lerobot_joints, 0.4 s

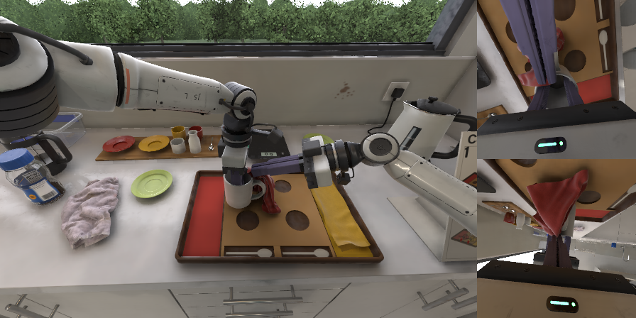R joints 48 52 -47 104 111 -49 132, 510 -71 140, 24 89 -39, -97 26 0, 2. L joints 113 -4 -126 66 -51 69 133, 513 -23 65, 0 -1 -100, -98 21 0, 36. Torso joints 335. Base. Head -3 39. Camera 156 -4 466, 78 -4 -63, -5 -100 0
{"right_j1.pos": 47.8, "right_j2.pos": 51.8, "right_j3.pos": -46.9, "right_j4.pos": 104.0, "right_j5.pos": 111.5, "right_j6.pos": -49.2, "right_j7.pos": 132.3, "right_grip.pos": 2, "left_j1.pos": 112.8, "left_j2.pos": -3.8, "left_j3.pos": -125.7, "left_j4.pos": 66.4, "left_j5.pos": -51.3, "left_j6.pos": 68.8, "left_j7.pos": 133.0, "left_grip.pos": 28, "t1.pos": 335.4, "forward.pos": 0.0, "left.pos": 0.0, "turn_left.pos": 0.0, "pan.pos": -3.0, "tilt.pos": 39.0}

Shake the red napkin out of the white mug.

{"right_j1.pos": 50.2, "right_j2.pos": 49.7, "right_j3.pos": -47.5, "right_j4.pos": 101.9, "right_j5.pos": 112.1, "right_j6.pos": -52.6, "right_j7.pos": 131.8, "right_grip.pos": 0, "left_j1.pos": 113.1, "left_j2.pos": -4.4, "left_j3.pos": -125.6, "left_j4.pos": 66.0, "left_j5.pos": -51.2, "left_j6.pos": 69.3, "left_j7.pos": 133.2, "left_grip.pos": 55, "t1.pos": 335.5, "forward.pos": -0.1, "left.pos": 0.1, "turn_left.pos": 0.0, "pan.pos": -3.1, "tilt.pos": 39.0}
